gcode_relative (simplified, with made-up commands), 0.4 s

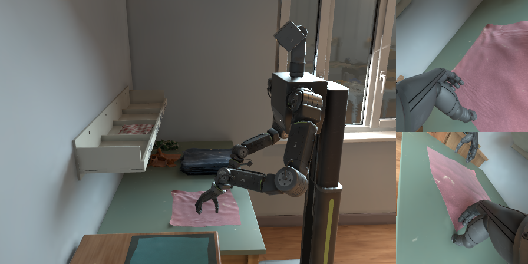R 327 -153 12, 0 1 -100, 78 63 0, 28, tips 13 19 104, 17 60 105, 3 60 105, -11 60 102, -23 62 92. L 452 141 56, -5 1 -100, -96 27 5, 60, tips 12 -3 105, 18 -75 105, 3 -76 105, -11 -76 103, -23 -77 91. Base. Camera 527 1508 867, -3 -95 -31, -100 3 -2

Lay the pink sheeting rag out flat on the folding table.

T1 G91 G1 X0.3 Y-0.3 Z-0.2 A0.1 B-0.2 C0.0 S30.1
T1 M100 (index) 0.4 1.3 -0.2
T2 G91 G1 X51.7 Y-8.1 Z-6.5 A0.1 B1.9 C9.0 S60.1
